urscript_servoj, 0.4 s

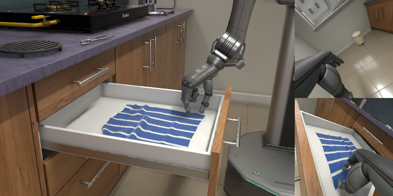R joints -17 8 127 -22 -85 50, 377 -412 599, 3 -3 -100, 59 -80 4, 18, tips 18 30 148, 18 81 149, 7 52 89, -11 48 79, -25 46 71. L joints 45 19 103 16 -109 16, 729 266 913, 0 0 -100, -100 0 0, 114, tips 18 13 147, 25 -124 148, 5 -125 149, -15 -125 145, -33 -123 122. Torso joints 624. Camera 1328 -280 998, -89 -29 -35, -31 95 1
servoj([-0.2985, 0.1360, 2.2187, -0.3827, -1.4883, 0.8668]) # right
rq_move(214) # right
set_thumb([0.018, 0.030, 0.148]) # right
set_index([0.018, 0.081, 0.149]) # right
set_middle([0.007, 0.052, 0.089]) # right
set_ring([-0.011, 0.048, 0.079]) # right
set_little([-0.025, 0.046, 0.071]) # right
servoj([0.7843, 0.3328, 1.7915, 0.2852, -1.8954, 0.2724]) # left
rq_move(0) # left
set_thumb([0.018, 0.013, 0.147]) # left
set_index([0.025, -0.124, 0.148]) # left
set_middle([0.005, -0.125, 0.149]) # left
set_ring([-0.015, -0.125, 0.145]) # left
set_little([-0.033, -0.123, 0.122]) # left
set_torso([0.624])

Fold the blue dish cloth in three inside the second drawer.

servoj([-0.3085, 0.1140, 2.1688, -0.4098, -1.4330, 0.8856]) # right
set_ring([-0.011, 0.047, 0.079]) # right
servoj([0.7849, 0.3314, 1.7889, 0.2835, -1.8944, 0.2713]) # left
